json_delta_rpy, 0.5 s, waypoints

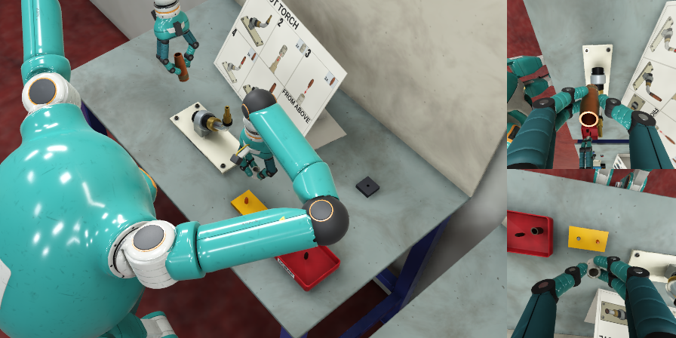R 417 -91 952, 0 0 -100, -28 96 0, 8, tips 0 -13 145, 12 11 146, -12 13 147. L 414 243 1027, 0 -26 -97, 100 0 0, 13, tips 0 16 145, 12 -12 146, -12 -16 146. Base. Camera -132 -826 2233, 35 47 -81, 82 -57 2

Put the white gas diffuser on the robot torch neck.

{"right": {"position": {"x": 26.5, "y": 136.4, "z": 89.7}, "rotation": {"roll": 0.0, "pitch": -0.2, "yaw": -0.1}, "grip": 0.00, "thumb": {"thumb_x": 0.0, "thumb_y": 11.8, "thumb_z": -4.9}, "index": {"index_x": 0.0, "index_y": -7.9, "index_z": -3.0}, "middle": {"middle_x": 0.0, "middle_y": -11.8, "middle_z": -4.8}}, "left": {"position": {"x": -0.1, "y": -0.1, "z": 0.2}, "grip": 0.00, "thumb": {"thumb_x": 0.0, "thumb_y": -30.0, "thumb_z": -16.1}, "index": {"index_x": 0.0, "index_y": 21.0, "index_z": -10.0}, "middle": {"middle_x": 0.0, "middle_y": 30.0, "middle_z": -16.0}}}
